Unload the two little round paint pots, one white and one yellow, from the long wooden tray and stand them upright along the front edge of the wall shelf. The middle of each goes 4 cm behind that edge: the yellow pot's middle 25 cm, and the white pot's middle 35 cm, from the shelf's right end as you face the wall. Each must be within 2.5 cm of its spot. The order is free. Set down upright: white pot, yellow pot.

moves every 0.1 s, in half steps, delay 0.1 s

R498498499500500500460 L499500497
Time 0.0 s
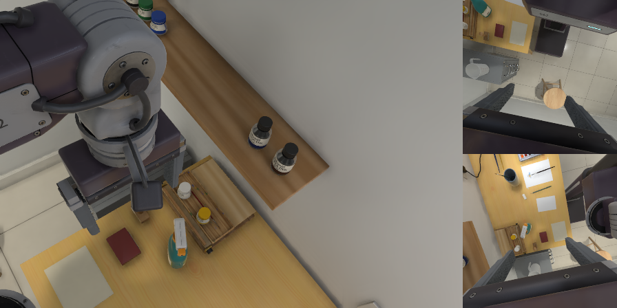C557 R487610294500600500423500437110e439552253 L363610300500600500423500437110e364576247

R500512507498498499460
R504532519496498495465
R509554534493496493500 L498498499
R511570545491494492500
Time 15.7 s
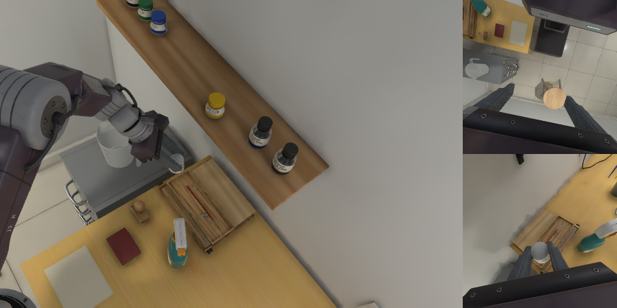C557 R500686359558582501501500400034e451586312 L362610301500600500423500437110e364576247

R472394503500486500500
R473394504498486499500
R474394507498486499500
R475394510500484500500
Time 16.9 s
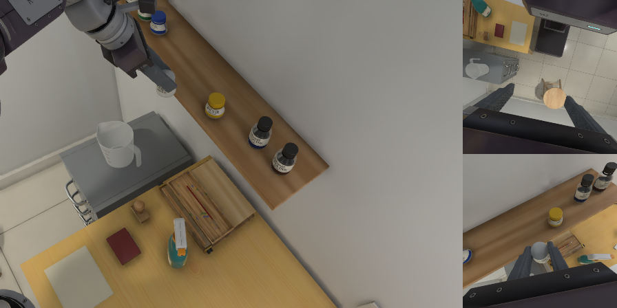C557 R493627373552583522539500408034e446567296 L362610300500600500423500437110e364576247

R544512554502486497500
R529520533504492498500
R515512514504496498500
hold
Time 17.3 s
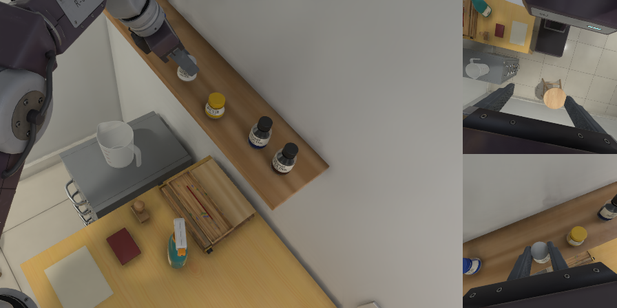C557 R502628385550582527548499412034e451576304 L363610301500600500423500437110e364576247

hold
hold
R499500497
hold
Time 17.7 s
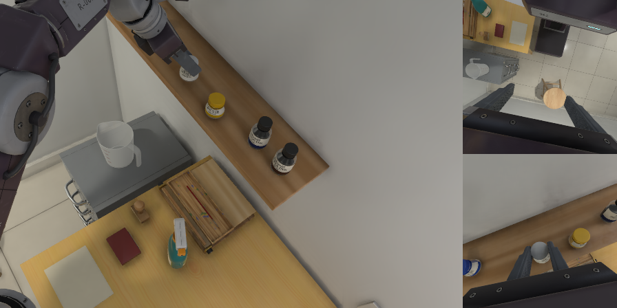C557 R502629386550582528549500413034e452576305 L362610301500600500423500437110e364576247

hold
hold
R499498494
hold
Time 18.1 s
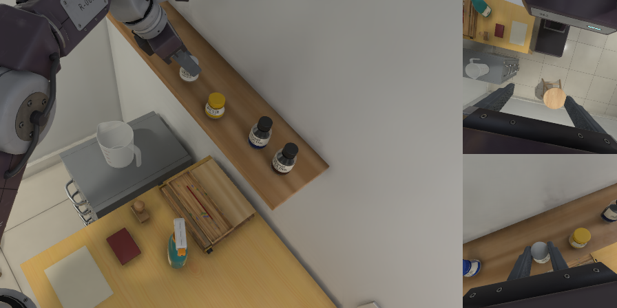C557 R502629386550582528549500413034e452576305 L362610301500600500423500437110e364576247

hold
hold
R501508498
R501518498
R502522497
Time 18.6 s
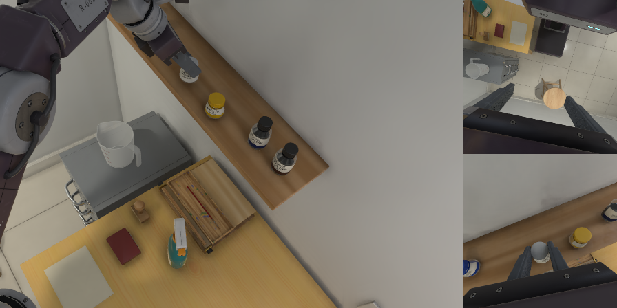C557 R503631386550582528549500413034e452577305 L362610301500600500423500437110e364576247

R500516496
R498510496
R498506496
hold
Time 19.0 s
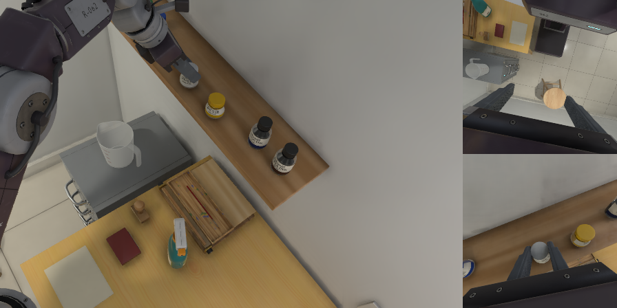C557 R503634386550582528549500413034e452577305 L362610301500600500423500437110e364576247

R500500496
hold
hold
hold
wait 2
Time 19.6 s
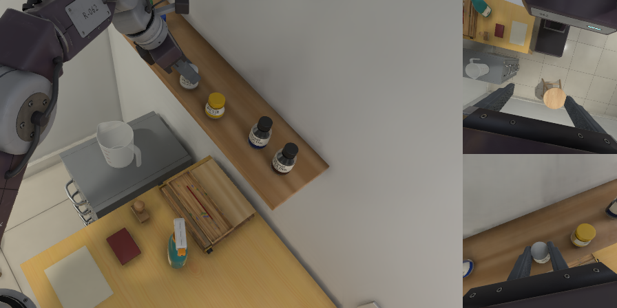C557 R503635386550582528549500413034e452577305 L362610301500600500423500437110e364576247

R498494496
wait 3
R500498496500500500532
hold
hold
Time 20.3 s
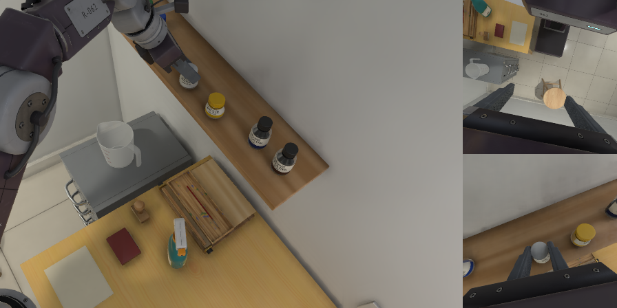C557 R503635386550582528549500413034e452577305 L362610301500600500423500437110e364576247

hold
hold
hold
R491488492
R476470482
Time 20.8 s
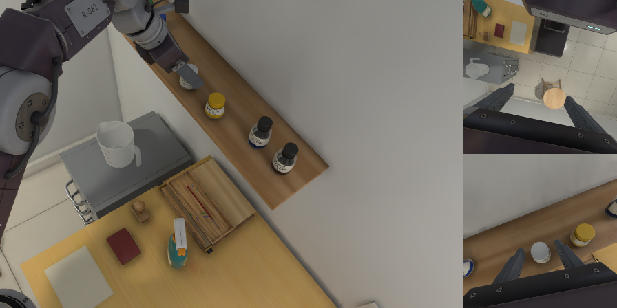C557 R503635386550582528549500413066e452577305 L362610301500600500423500437110e364576247

R457454470
R441442458
R432442450
R428448445
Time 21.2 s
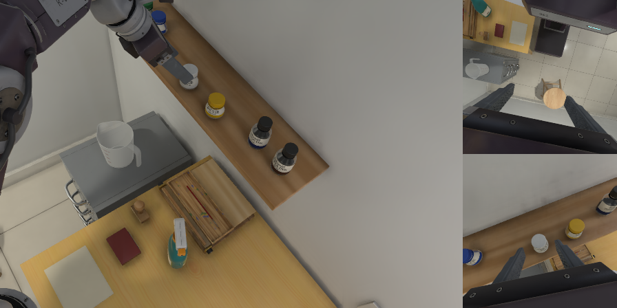C557 R495627381551581528549500413066e447570299 L362610301500600500423500437110e364576247

R433458445
R445468453
R463482465
R483492482
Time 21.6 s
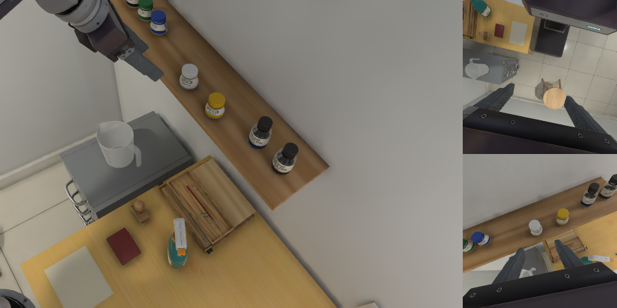C557 R481618371551581529549500413066e441561288 L362610300500600500423500437110e364576247

hold
hold
hold
hold
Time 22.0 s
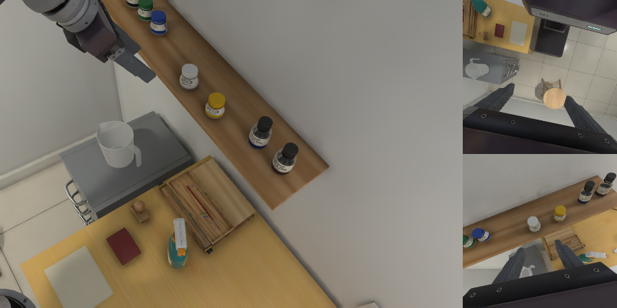C557 R479617369550582528549500413066e440560286 L363610301500600500423500437110e364576247

hold
hold
hold
hold
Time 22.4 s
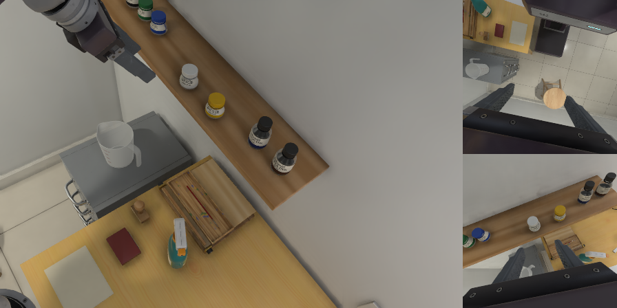C557 R479617369550582528549500413066e440560286 L362610301500600500423500437110e364576247

hold
hold
hold
hold
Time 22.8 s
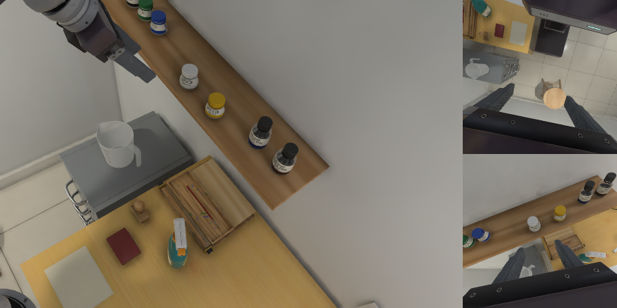C557 R479617369550582528549500413066e440560286 L362610301500600500423500437110e364576247

hold
hold
hold
hold
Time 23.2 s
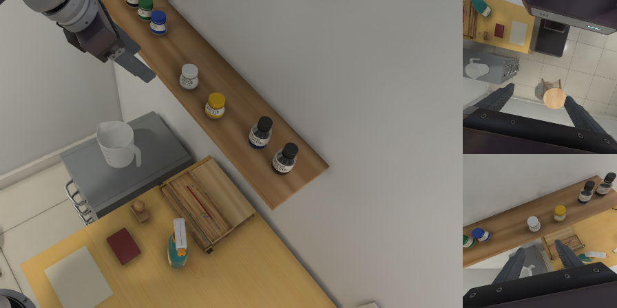C557 R479617369550582528549500413066e440560286 L362610301500600500423500437110e364576247

done
